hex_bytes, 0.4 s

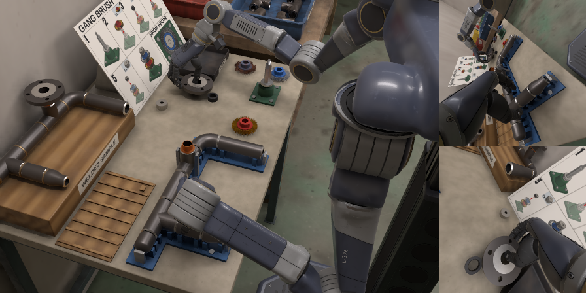R -80 843 1159, 7 100 2, -96 7 -29, 31, tips 15 26 124, 21 71 125, 4 71 125, -13 66 121, -27 68 109. L -45 785 596, -32 94 11, -32 0 -95, 46, tips 15 -17 124, 23 -77 125, 6 -78 125, -10 -40 65, -21 -39 59. Base. Camera 880, 2 69 72, 100 -2 0

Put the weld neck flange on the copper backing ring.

7FD80B82A800800800D6E7FE7B682680682880D7F680F801800800800800800800800800800800800800878800800800800800800800800800800800800800800800800800800
